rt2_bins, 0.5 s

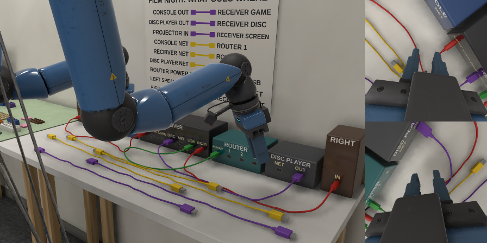R 497 -347 94, 24 -23 -94, -67 -74 0, 28. L 496 146 94, 25 22 -94, 67 -74 0, 28. Base. Camera -264 -700 426, 75 59 -29, 62 -79 0

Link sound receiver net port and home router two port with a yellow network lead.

0 97 175 127 127 126 26 179 95 219 126 128 126 229 179 128 128 128
